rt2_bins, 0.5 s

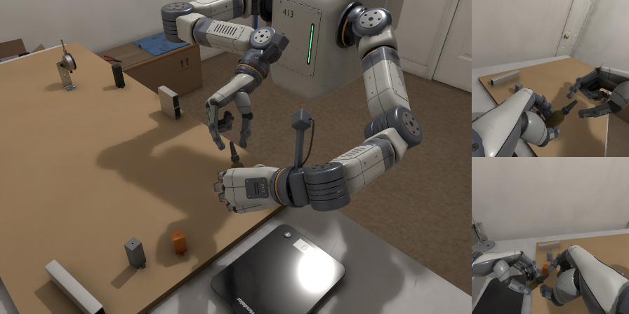R 465 152 187, 36 55 -75, 90 -41 13, 16, tips 15 25 124, 15 69 125, 7 43 72, -10 41 63, -21 39 58. L 488 199 142, -45 -64 -62, -83 56 2, 22, tips 16 -29 125, 20 -66 125, 4 -65 125, -13 -62 121, -28 -63 109. Camera 865 601 641, -52 -57 -63, -73 68 -1

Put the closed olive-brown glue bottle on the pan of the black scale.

0 115 106 159 128 128 128 189 128 128 128 128 128 128 128 128 129 128 127 129 128 128 129 145 172 114 166 102 131 237 128 128 128 128 128 128 128 128 128 128 128 128 128 128 128
